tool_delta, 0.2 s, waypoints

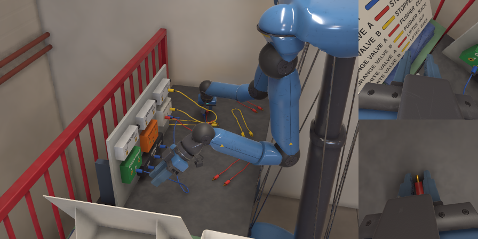R 123 1138 1939, 6 85 52, 99 0 -12, 22. L -106 884 1055, -72 67 -15, -21 0 98, 28. Base. Camera 1157, -2 53 85, 100 3 0

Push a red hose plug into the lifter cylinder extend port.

R491501494 L500499500 B500500500
